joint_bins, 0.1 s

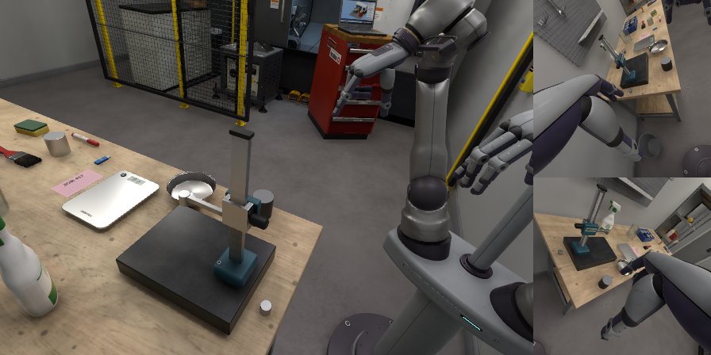R joints -37 -17 98 -49 91 56, 310 -346 1252, 0 0 -100, 87 -49 0, 70, tips 17 -11 136, 28 113 138, 5 36 99, -11 31 89. L joints -67 11 83 -29 74 36, 318 -43 1257, 0 0 -100, -86 51 0, 106, tips 17 12 136, 28 -115 137, 5 -116 138, -18 -116 134. Camera 870 30 1496, -51 -63 -59, -82 57 9

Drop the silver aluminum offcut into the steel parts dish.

133 128 136 130 114 122 157 128 128 128 128 128 128 128 128 128 128 128 128 128 128 128 128 128 128 255 128 128 128 128 128 128 128 128 128 128 128 128
